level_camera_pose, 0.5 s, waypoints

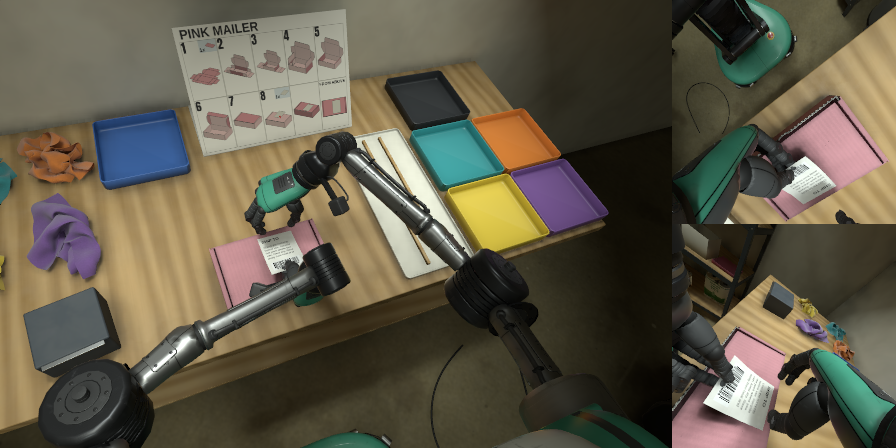R -27 719 437, 0 100 0, -97 0 -26, 43, tips 15 18 124, 24 76 125, 6 76 125, -10 40 66, -21 39 60. L 6 753 357, -32 56 77, -22 -83 51, 0, tips 15 -41 124, 25 -51 126, 6 -51 125, -10 -43 56, -22 -42 51. Base. Camera 1654, 11 84 53, 99 -13 0
R493680359500600500403500474043t500500500i500500500m500500500r500500500l500500500 L501688339468556577478417551000t500500500i500500500m500500500r500500500l500500500 B500500500

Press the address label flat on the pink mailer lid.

R494691359500600500408500461043 L501688339468556577478417551001t502482492i497508497m499509495
